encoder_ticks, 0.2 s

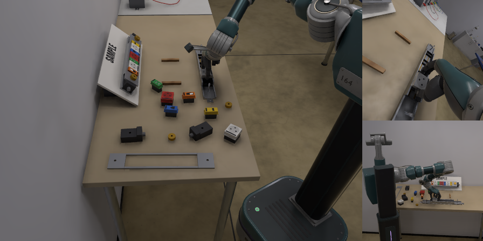R joints 60 107 -99 127 -131 87 -31, 201 -509 43, 0 -1 -100, -43 -90 1, 38, tips 15 20 124, 24 74 125, 6 74 125, -10 43 56, -22 41 51. Torso joints 638. Base. Camera 790 294 744, -36 -61 -70, -87 49 2
2734,3264,923,3495,563,3033,1693,38,15,20,124,24,74,125,6,74,125,-10,43,56,-22,41,51,638,0,0,2048

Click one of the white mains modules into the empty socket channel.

2729,3255,916,3485,558,3023,1700,23,18,51,114,22,58,121,5,58,120,-10,43,56,-21,41,52,637,0,0,2048
